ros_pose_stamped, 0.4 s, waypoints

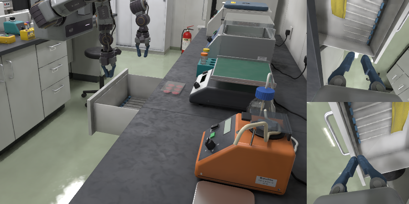R 253 -50 857, 8 0 -100, 100 0 8, 0. L 357 148 923, 2 0 -100, -100 0 -2, 16. Base. Camera 817 -1320 1343, -23 88 -41, 96 27 4
right_pose: {position: {x: 0.2527, y: -0.0505, z: 0.8567}, orientation: {x: 0.706, y: 0.707, z: 0.031, w: 0.027}}
right_gripper: {position: 0.0000}
left_pose: {position: {x: 0.3570, y: 0.1479, z: 0.9230}, orientation: {x: -0.709, y: 0.706, z: -0.007, w: 0.006}}
left_gripper: {position: 0.0159}
base: {forward: 0.0000, left: 0.0000, turn_left: 0.000}

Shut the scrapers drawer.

right_pose: {position: {x: 0.1673, y: -0.0334, z: 0.8203}, orientation: {x: 0.706, y: 0.708, z: 0.004, w: 0.006}}
left_pose: {position: {x: 0.3559, y: 0.1497, z: 0.9247}, orientation: {x: -0.709, y: 0.706, z: -0.001, w: 0.002}}
base: {forward: 0.0001, left: -0.0001, turn_left: 0.000}
